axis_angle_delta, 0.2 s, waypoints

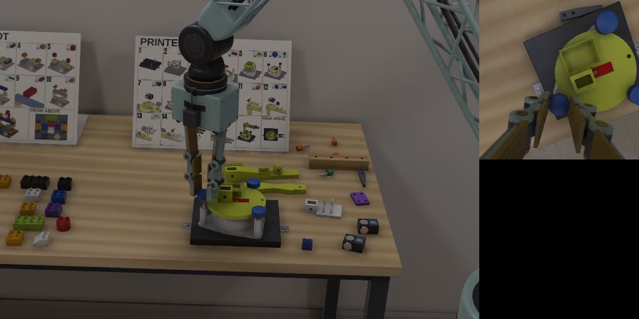R 641 -341 918, 0 0 -100, -87 50 0, 30. Base. Camera 579 1164 1813, -1 -88 -48, -100 -1 4

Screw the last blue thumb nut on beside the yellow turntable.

position: 0.0 0.0 -0.4; gripper: 1.8
